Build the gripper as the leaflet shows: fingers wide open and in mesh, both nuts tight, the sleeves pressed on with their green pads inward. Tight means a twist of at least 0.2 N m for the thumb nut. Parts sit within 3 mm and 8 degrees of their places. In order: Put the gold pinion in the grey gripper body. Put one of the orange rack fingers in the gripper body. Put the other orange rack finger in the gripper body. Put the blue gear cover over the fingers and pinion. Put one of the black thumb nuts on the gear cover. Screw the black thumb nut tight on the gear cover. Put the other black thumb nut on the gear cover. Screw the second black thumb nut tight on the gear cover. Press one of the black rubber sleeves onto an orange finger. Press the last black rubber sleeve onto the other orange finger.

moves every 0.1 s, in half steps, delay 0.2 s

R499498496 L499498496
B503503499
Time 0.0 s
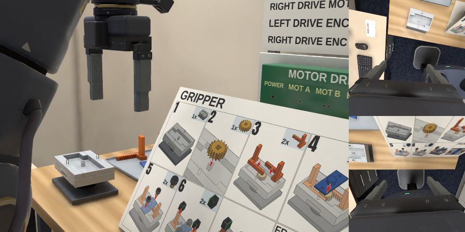C512 R479527395500600500568500427110e497448321 L405508447500600500568500427110e368443378

B510512496
R500500500 B521524492
B530535488
B536541485
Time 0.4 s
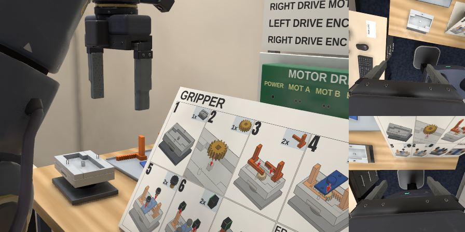C512 R480526397500600500568500426110e496448323 L406507450500600500568500426110e369443380

B539545484
B540545484
B536540486
B529532488
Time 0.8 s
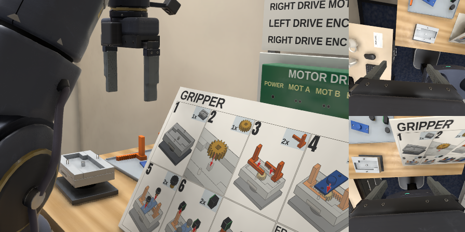C512 R482527418500600500565500424110e496448341 L410508474500600500565500424110e370443403

B519521492
B509511496
hold
hold
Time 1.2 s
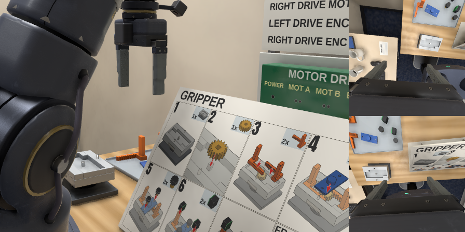C512 R485527432500600499562500422110e496448356 L415508490500600499562500422110e373443423

hold
hold
hold
hold
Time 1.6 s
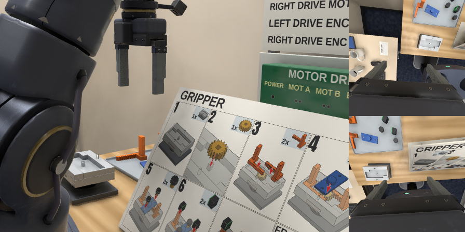C512 R485527432500600500562500422110e496448357 L415508490500600500562500422110e373443424

hold
R504500492 L510504498
R507500485501500497500 L520512503500500500497
R515500477503500497500 L536518504
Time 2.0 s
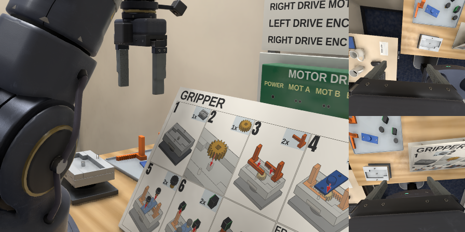C512 R485527432500600500562500422110e496448357 L415508490500600500562500422110e373443424

R518498470504500494500 L547520506500498500494
R525498463504500494500 L559526508
R526500456506500493500 L564534512502498499496
R530502450506500493500 L573542513
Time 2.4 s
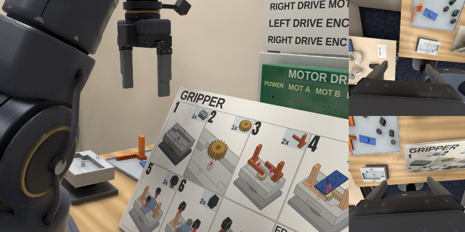C512 R488527428503600502562499422110e496447353 L423512492500600499563500422104e376442429

R533500445507500491500 L580544515500498500497
R535498446507500491500 L585544515
R536496448507500491500 L587544516502498499497
R535498451505500492500 L587544516
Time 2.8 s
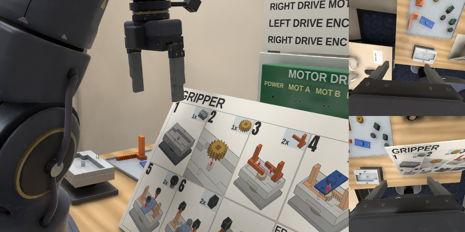C512 R494527418508599506562500422110e494445341 L438521495499600499564500423097e383443440

R536500452505502492500 L585542515501498497496
R536500452505502492500 L584542518
R537500450507500491500 L582542518500498500496
R534498449507500491500 L585544517500498500500
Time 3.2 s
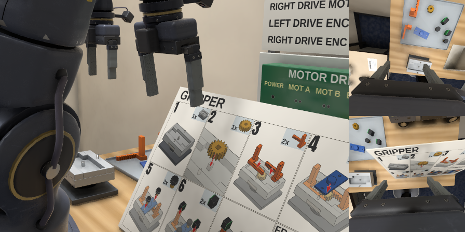C512 R502527408514598511562500421110e490443329 L456530499500600500565500424090e396447452

R534498449505500492500 L585546515502498499497
R534498449505500492500 L587548514
R533498447507500491500 L587548516501498497497
R532498448507500491500 L584548518
